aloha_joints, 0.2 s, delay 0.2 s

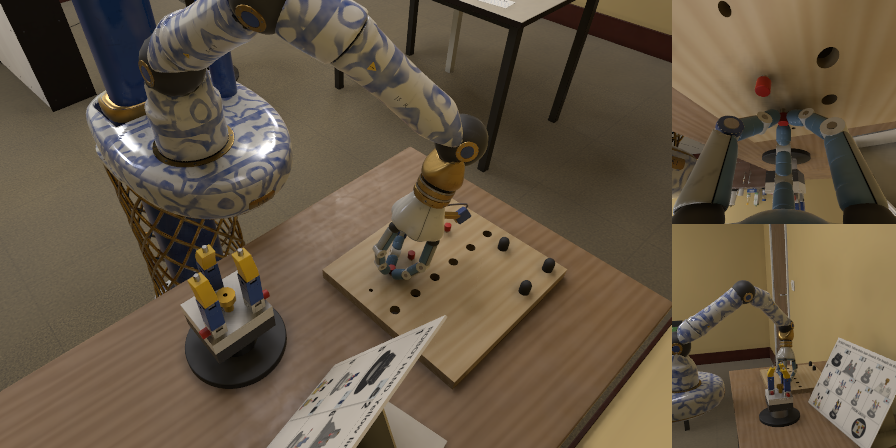R joints -2 51 29 90 -42 68 98, 512 105 43, -11 -36 -93, 68 -71 19, 8, tips 0 -14 146, 10 6 146, -10 5 145. Torso joints 571. Base. Camera 873 -322 704, -54 45 -71, 66 75 -2
[-0.039, 0.883, 0.514, 1.570, -0.738, 1.186, 1.715, 0.06, 0.000, -0.014, 0.146, 0.010, 0.006, 0.146, -0.010, 0.005, 0.145, 0.571, 0.000, 0.000, 0.000]

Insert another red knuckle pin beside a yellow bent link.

[-0.033, 0.844, 0.524, 1.569, -0.715, 1.217, 1.694, 0.00, 0.000, -0.006, 0.142, 0.000, 0.000, 0.140, -0.002, 0.001, 0.141, 0.571, 0.000, 0.000, 0.000]
